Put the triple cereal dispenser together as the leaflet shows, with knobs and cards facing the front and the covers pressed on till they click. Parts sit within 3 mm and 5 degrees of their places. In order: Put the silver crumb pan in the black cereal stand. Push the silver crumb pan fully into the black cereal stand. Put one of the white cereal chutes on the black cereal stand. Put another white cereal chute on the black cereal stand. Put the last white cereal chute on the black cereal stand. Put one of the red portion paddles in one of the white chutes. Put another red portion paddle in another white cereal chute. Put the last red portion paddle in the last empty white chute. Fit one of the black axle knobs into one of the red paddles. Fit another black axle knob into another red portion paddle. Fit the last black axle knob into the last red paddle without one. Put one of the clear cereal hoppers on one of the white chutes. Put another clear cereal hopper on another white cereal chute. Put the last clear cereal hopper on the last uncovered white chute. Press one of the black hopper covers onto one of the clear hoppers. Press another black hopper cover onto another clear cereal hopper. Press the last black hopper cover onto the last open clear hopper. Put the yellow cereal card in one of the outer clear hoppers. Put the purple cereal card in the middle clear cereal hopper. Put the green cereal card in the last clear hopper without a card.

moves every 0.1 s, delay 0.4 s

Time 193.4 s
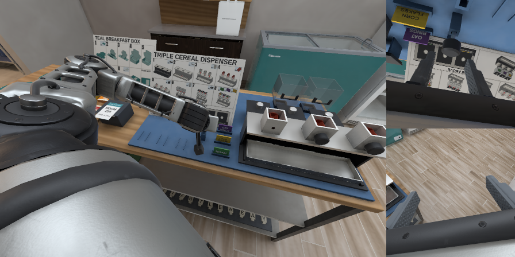C546 R632513232580553528551464422110e604516154 L512599351518574564404500528050e435543339 E545546

L501507504
L501505502
hold
hold
L500500501500500500473
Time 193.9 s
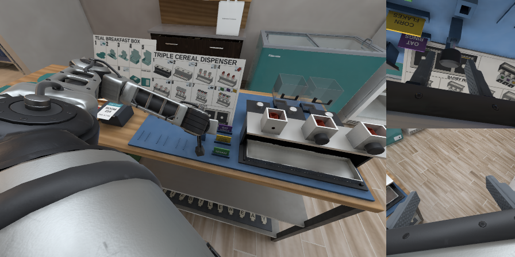C546 R632513232580553528551464422110e604516154 L513605354518574564404500528050e436545339 E545546

hold
hold
hold
hold
hold
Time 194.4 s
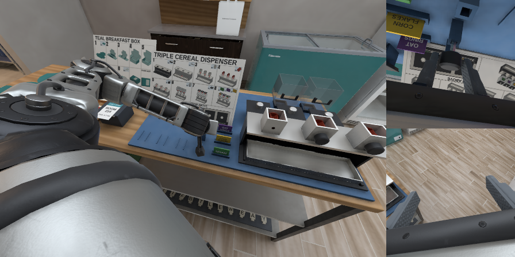C546 R632513232580553528551464422110e604516154 L513606355519574564404500528033e437546339 E545546

L500496500
L500492500
L500486500
L500481500
L502476499500502501500
L504474497500504503500
L510474493499509507500
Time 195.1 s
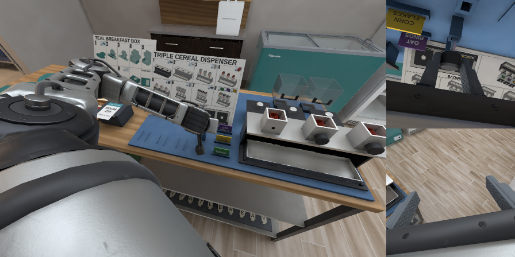C546 R632513232580553528551464422110e604516154 L513605355519574564404500528033e436545339 E545546

L517475488498516512500e517490508
L524478481498523517500
L528482475498528520500
L531486471499531521500
L533490468500533521500
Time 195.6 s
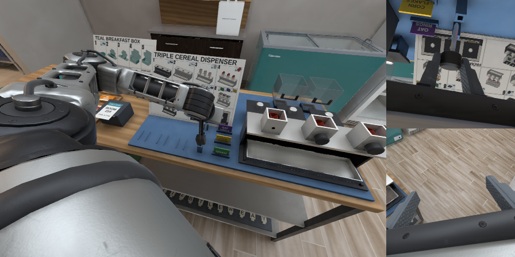C546 R632513232580553528551464422110e604516154 L517590352519577561408493538033e436541340 E545546

L533495466502534520500e547493506
L532498465503534519500e549490502
L531499464505534519500
L531501464506535519500
L530504465507535518500
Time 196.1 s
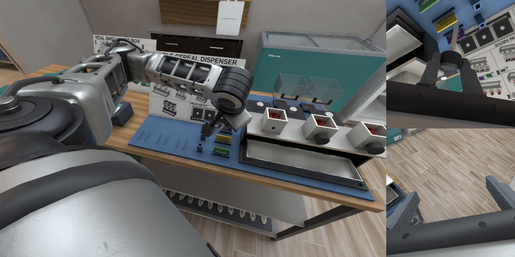C546 R632513232580553528551464422110e604516154 L531582339520584550446467577033e457537345 E545546

L529505465509534518500
L528506465510534518500
L528507466511533519500
L527508467512532519500e548485472
L524508469513532519500e545477468
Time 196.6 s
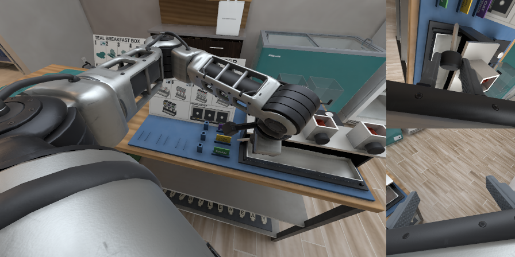C546 R632513232580553528551464422110e604516154 L550583317519587546526450583033e485533343 E545546

L517507478514531520500e535480470
L510506488515529520500
L500501502516527521500
L492497515517526521500
L488495523515522519500
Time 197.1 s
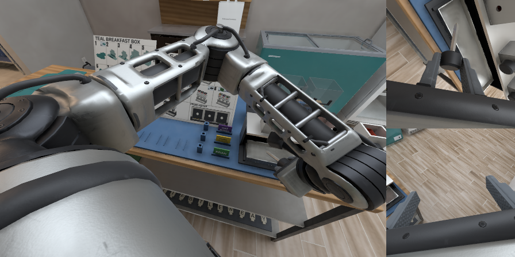C546 R632514232580553528551464422110e604516154 L564588299519581555583457534033e512526328 E545546

L488494527512516515500
L493495525508511510500
L497497520505506506500
L500498514503502503500
L501499508
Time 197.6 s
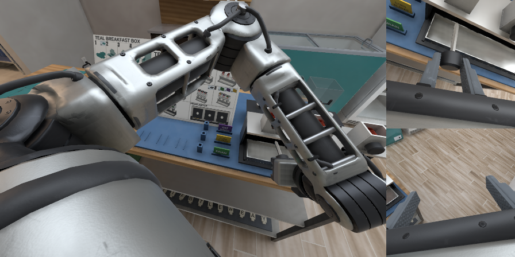C546 R632513232580553528551464422110e604516154 L562587304520570569598490481033e517518322 E545546

L501500503500500500500
hold
L500500500
hold
hold
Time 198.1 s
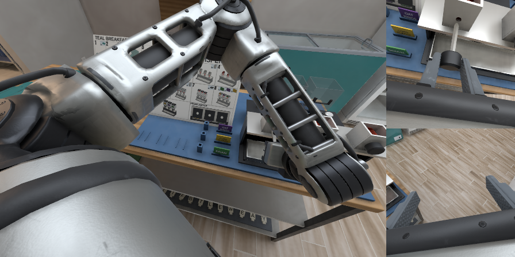C546 R632513232580553528551464422110e604516154 L561585313520567572596500473033e513514325 E545546

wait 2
L501499500500500499500
L501499501
L501499502499500499500
L501499503
L502499504500500499500
L502500505
L502500506
L502500506
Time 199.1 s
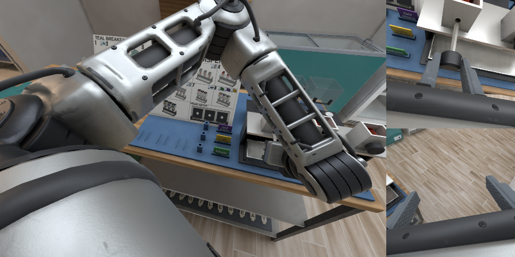C546 R632513232580553528551464422110e604516154 L561585313521567571596498473033e512514325 E545546

L501500505
L501500505
L501500504
hold
L500501501
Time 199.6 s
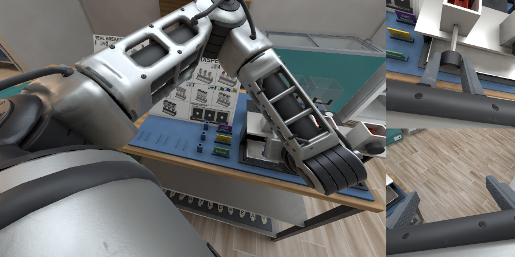C546 R632513232580553528551464422110e604516154 L562585316522566572596498473033e511514326 E545546

hold
hold
hold
L501500502
L501500505
L502500509
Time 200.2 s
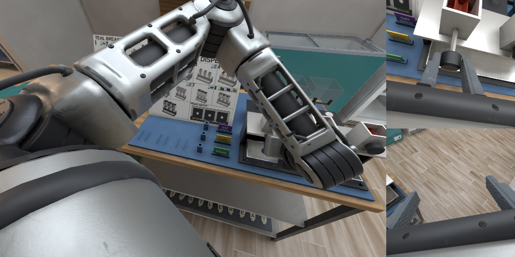C546 R632513232580553528551464422110e604516154 L563585318522566572596498473033e510514327 E545546

L503500512
L504500514
L505501516
L504501515
L503501512
L503500509
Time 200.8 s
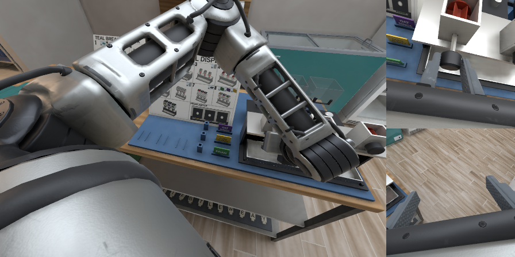C546 R632513232580553528551464422110e604516154 L564585321521567571596498473033e509514328 E545546

L502500506
L501501504
hold
L500501501
hold
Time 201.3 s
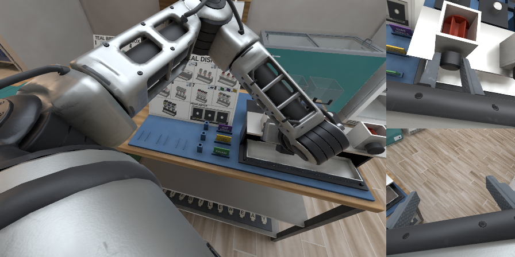C546 R632513232580553528551464422110e604516154 L566585328521567571596498473033e506514330 E545546

hold
L500501501500500500517
hold
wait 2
L500498498e501495498
L499496495
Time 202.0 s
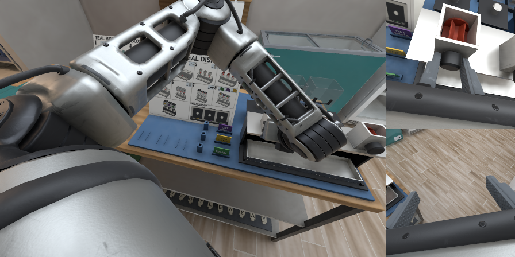C546 R632513232580553528551464422110e604516154 L566585329522566572596498473040e506514331 E545546

L498492491499500500500
L497487487498501500500
L497479485497502499500
L497471483494503499500
L498465486491505499500
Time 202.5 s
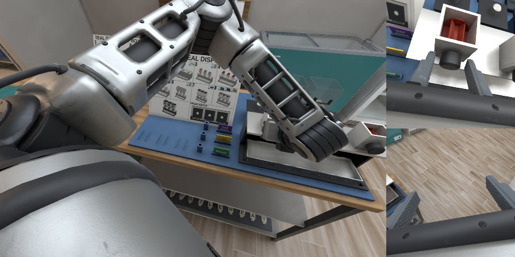C546 R632513232580553528551464422110e604516154 L566584329522566572596498473050e506512330 E545546

L499461491488506498500
L501461497488506498500
L502465501489505498500
L503473503492504498500
L502482503495503499500
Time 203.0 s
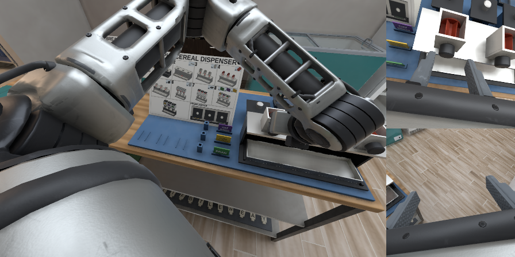C546 R632513232580553528551464422110e604516154 L564571321526573564595493469050e500505331 E545546

L501490502
hold
hold
hold
B504500495
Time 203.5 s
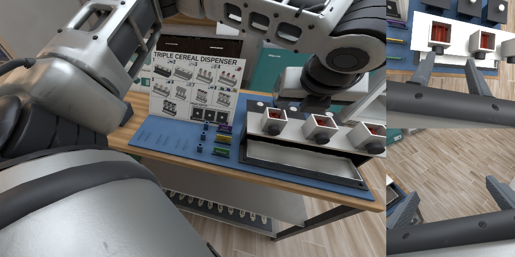C546 R632513232580553528551464422110e604516154 L565554321534582547591484462050e488500335 E545546

B514500482
B527499465
R503502501 L503501501 B539498450
R503502500 B547498442
L502500500 B548498440
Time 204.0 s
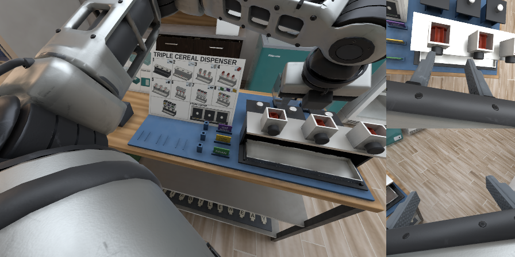C546 R632513232580553528551464422110e604516154 L565553321534582547591484462050e488500336 E545546

L501500500 B543498446
B533498457
B520499473
L497499499 B507500488
R497498500 B500500487
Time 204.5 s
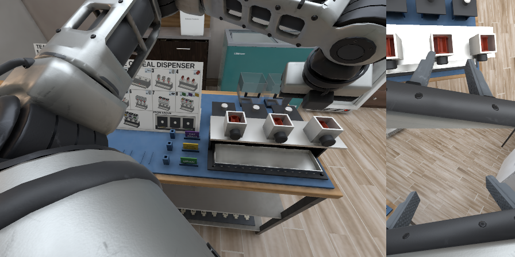C546 R632513231580553528551464422110e604516153 L565553321534582547591484462050e492500337 E545546

L498499500 B498500472
R501500499 B499500455
R502501498 L502500499 B500500444
L501500499 B501500440
B501500442
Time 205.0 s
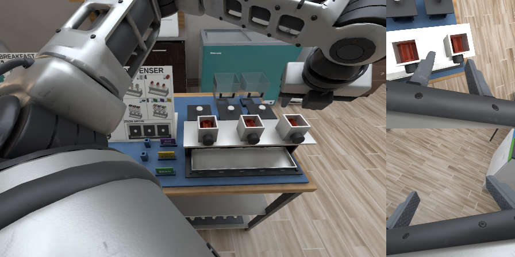C546 R632513232580553528551464422110e604516154 L565553321533582547591484462050e488500335 E545546

R500500500 B500500452
B500500467
B500500484
R499500503 L498500502
hold
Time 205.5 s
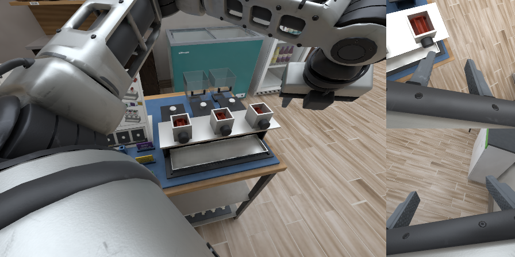C546 R632513231580553528551464422110e604516154 L565553321534582547591484462050e488500335 E545546

hold
R501500499
hold
R500500500
hold
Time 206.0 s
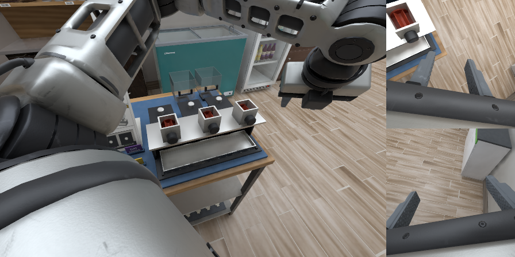C546 R632513232580553528551464422110e604516154 L565553321533582547591484462050e487500335 E545546

hold
L498501505498500500463
L496502512496499499500
L492504521493498499500
L487506528490497499500
L483508535488495500500
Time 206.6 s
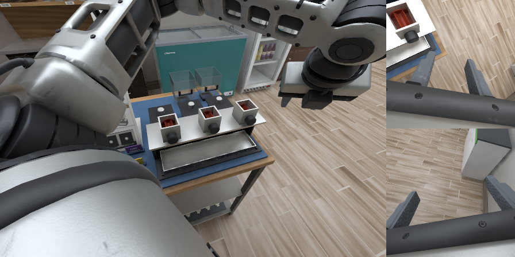C546 R632513232580553528551464422110e604516154 L565553321534582547591484462050e487500335 E545546

L480510540487494501500
L478511542488493501500
L477510542490493502500e475510504
L477510541492493503500
L477510541493493503500
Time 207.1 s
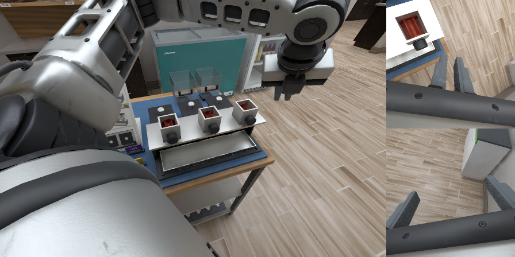C546 R632513232580553528551464422110e604516154 L561555332533587537592479468013e475506341 E545546

L476511542495493504500
L476511543496492504500
L477510543498492504500
L477510543500493505500e498502500
L476510544501493505500e500501500
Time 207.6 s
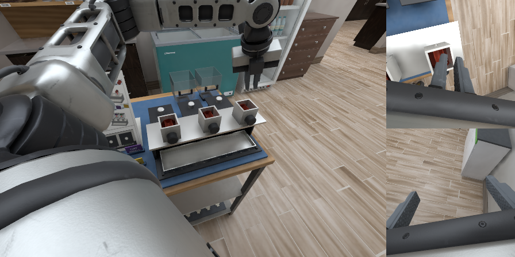C546 R632513232580553528551464422110e604516154 L547561357524594522597478487013e462513344 E545546

L476509544503493505500e503503501
L476509544505493506500e505504501
L476509545506493506500e508504501
L477509546508492506500e509504500
L477509546510492506500e512504501
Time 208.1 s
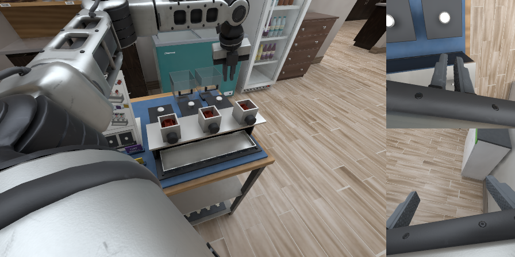C546 R632513232580553528551464422110e604516154 L536567379514597521599485500013e460516344 E545546

L478507546512493505500
L479507546513493505500
L480509544513493505500
L483510540513493505500
L487511531511495504500
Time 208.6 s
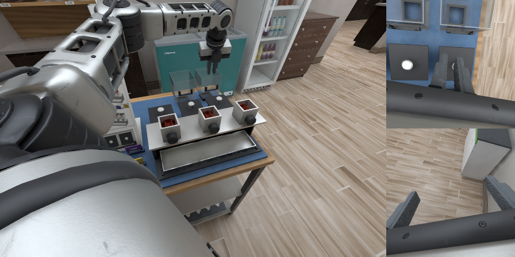C546 R632513232580553528551464422110e604516154 L521572407499594534599496515013e464518345 E545546

L492511521508497502500
L496510511505498501500
L499508504
L501505501501500500500
hold
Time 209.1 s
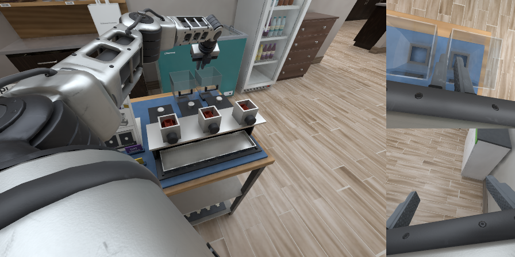C546 R632513232580553528551464422110e604516154 L511577428486585551597500526013e473525345 E545546

hold
hold
L500501500
L499503501
L499507501
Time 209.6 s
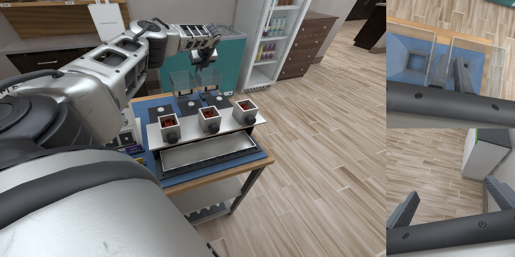C546 R632513232580553528551464422110e604516154 L510581433484581556596500528013e476527345 E545546

L499509500
L499512500500499501500
L499514501
L501513501
L500511500
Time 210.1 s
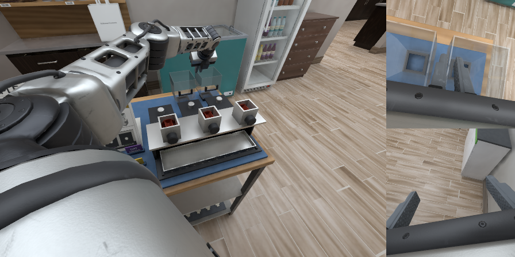C546 R632513232580553528551464422110e604516154 L510583433484581556596500528013e476528345 E545546

L500508500
L500505500
hold
hold
L500500500500500500487
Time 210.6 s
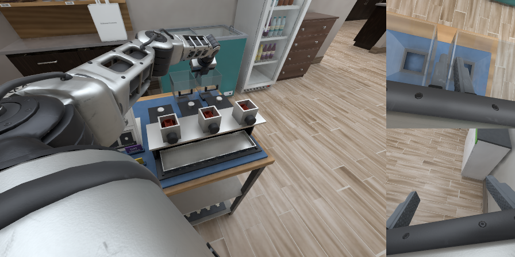C546 R632513232580553528551464422110e604516154 L509590433482581556596501529013e478532344 E545546

hold
hold
hold
hold
hold
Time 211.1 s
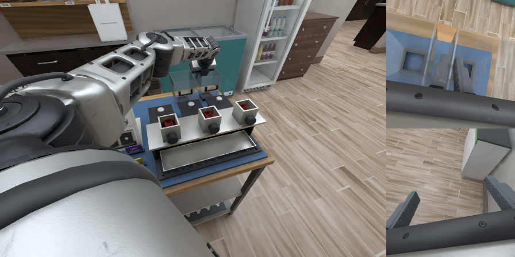C546 R632513232580553528551464422110e604516154 L509591433483581556596501529003e478533344 E545546

L500497500
L500492499
L503484497501500498500
L506477494501500497500e487481501
L509469488501500496500
L513465481502500495500
L516464474502500494500
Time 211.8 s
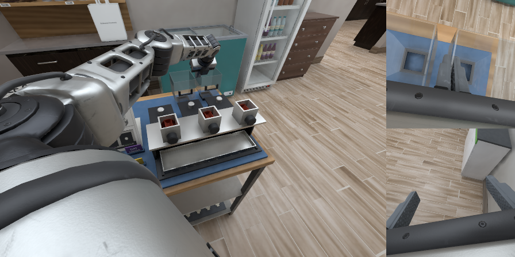C546 R632513232580553528551464422110e604516154 L510589432483581556596501529003e478532344 E545546

L518465470501500494500
L519467466501500495500
L519468464501500496500e488482496
L517470462501500497500e491483496
L516471461501500497500e493484496
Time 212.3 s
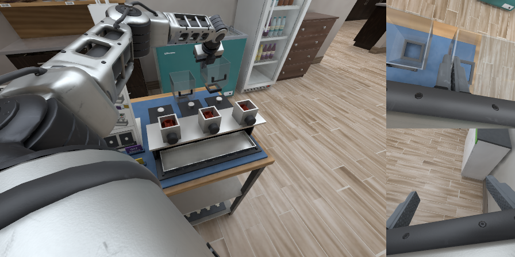C546 R632513232580553528551464422110e604516154 L516572422490581558595492528003e467521345 E545546

L516472460
L516474459
L516476457
L515477456499500501500
L514477456499500502500
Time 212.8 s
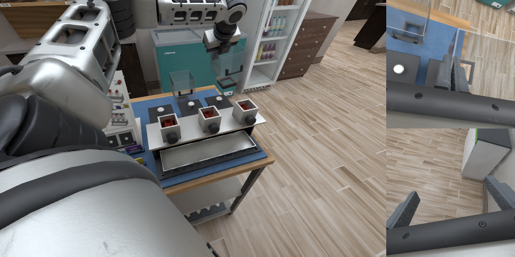C546 R632513232580553528551464422110e604516154 L525555402495580560595485528003e461511343 E545546

L513479455499500503500e514483494
L511481453499500504500e516481492
L509484453498500504500e517483492
L506490455498500505500e515481490
L503496459498500505500e513477487
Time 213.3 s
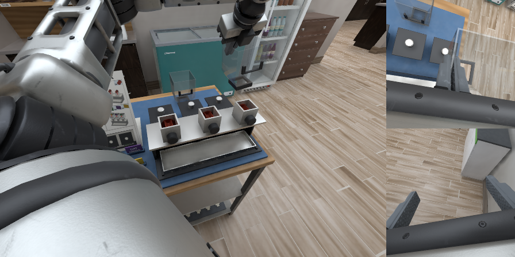C546 R632513232580553528551464422110e604516154 L533542378493580559595488528003e464504341 E545546

L500501467498500504500e509480487
L498505477499500503500e506485490
L498507488e504490493
L499506495499500501500e502494496
L500503498
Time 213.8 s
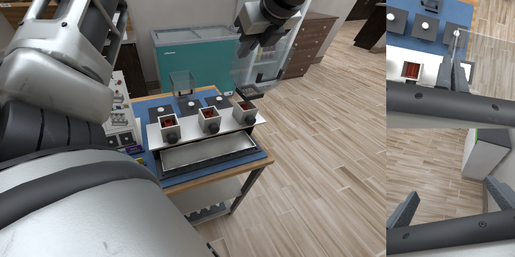C546 R632513232580553528551464422110e604516154 L535536356486581558596496528003e472493336 E545546

hold
hold
hold
hold
L500499500501499499500
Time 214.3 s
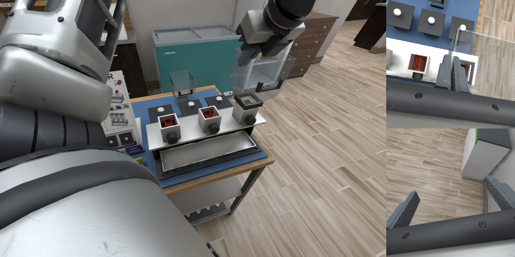C546 R632513232580553528551464422110e604516154 L534539349483581556596501528003e473488332 E545546

L500500500
hold
L500501500500500499500
L500502501
L500504501
L500505500
L500506499
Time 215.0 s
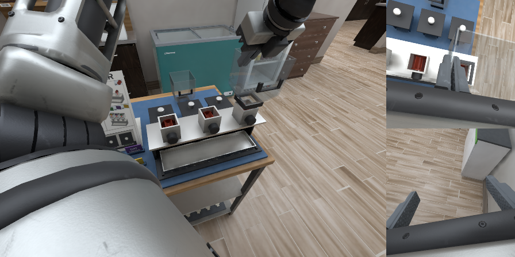C546 R632513232580553528551464422110e604516154 L534539349483581557596500529003e473488332 E545546

L500506500
L500506500
L500506500
L500505500
L500503500
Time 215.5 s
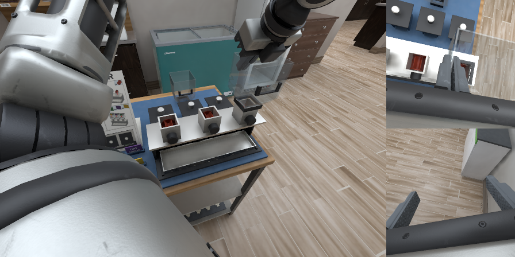C546 R632513232580553528551464422110e604516154 L534542349484581556596499529003e473489333 E545546

L500502500
hold
hold
L500501500501500500514
L500501500501500500510
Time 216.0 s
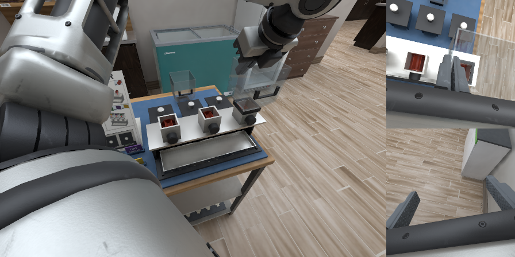C546 R632513232580553528551464422110e604516154 L534545349484581556596499529003e474490334 E545546

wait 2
L500499500
L500496500
L500492500
L500485500
L499479502500500499500
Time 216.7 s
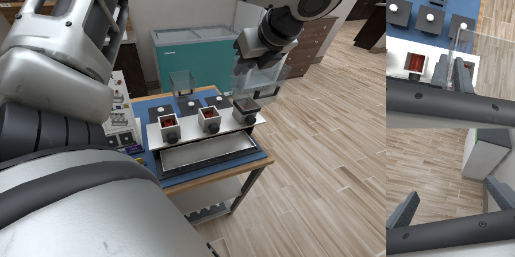C546 R632513232580553528551464422110e604516154 L534545349484580557596499529013e474491334 E545546

L496476508500499497500e489492496
L492477515500497494500
L487485523499494489500
L482494530498490484500
L479504534496484480500
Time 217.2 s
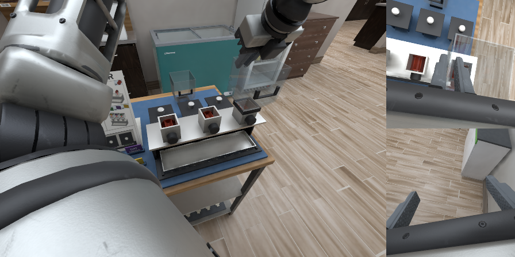C546 R632513232580553528551464422110e604516154 L534540349484580557596499529013e473489333 E545546

L478513535494480477500
L477520535492478476500e462526506
L477523534491477476500e465525503
L477524533489475478500
L477525532487475481500
